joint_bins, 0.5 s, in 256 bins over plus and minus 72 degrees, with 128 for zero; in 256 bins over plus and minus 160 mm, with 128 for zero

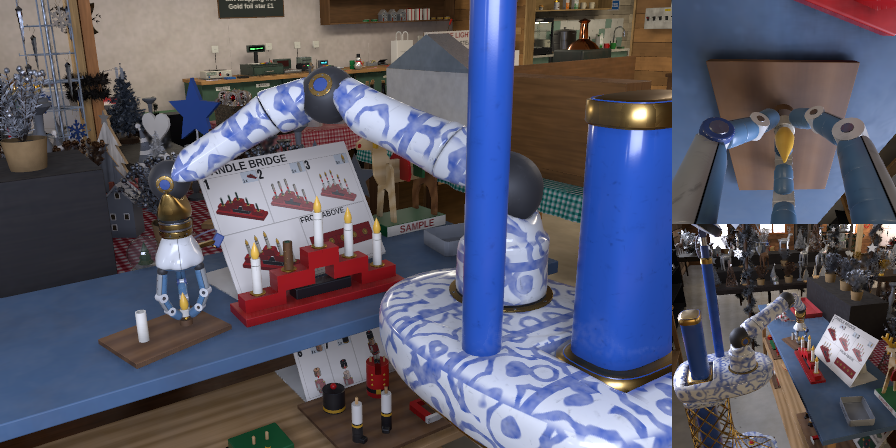R joints -23 62 34 69 -34 60 -106, 497 382 39, -2 -1 -100, -97 25 2, 14, tips 0 -14 146, 13 7 146, -15 8 147. Torso joints 593. Base. Camera -634 700 547, 83 -48 -29, -51 -86 -3

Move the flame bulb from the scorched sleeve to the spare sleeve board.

128 128 128 128 128 127 128 1 127 128 127 128 129 128 128 128 128 128 128 128 128
